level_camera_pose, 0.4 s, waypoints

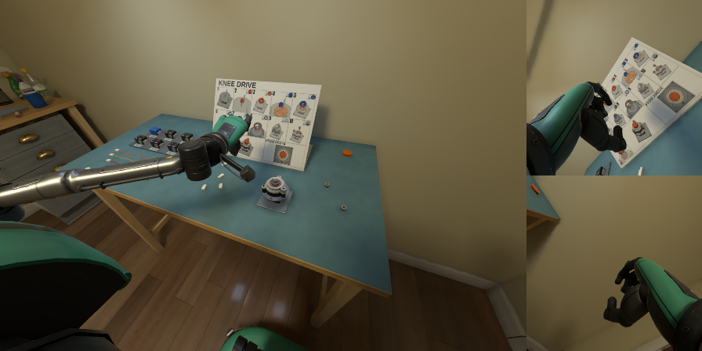R 555 319 120, 54 71 45, 8 -57 81, 15, tips 17 26 107, 17 68 108, 6 43 74, -10 40 66, -21 39 60. L -76 278 471, 3 70 71, -45 65 -62, 27, tips 16 -18 107, 16 -77 108, 7 -43 75, -10 -40 66, -21 -39 60. Base. Head 22 36. Camera 451, -3 68 74, 100 5 0
R639580280554571545508443581015t500500500i500500500m500500500r500500500l500500500 L481570368503570571455565438027t500500500i500500500m500500500r500500500l500500500 B500500500 E500500

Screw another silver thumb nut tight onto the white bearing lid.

R639580280554571545508442581014i500499500m500500499 L518574367508583555469554422018t501495499i501509499r500500499
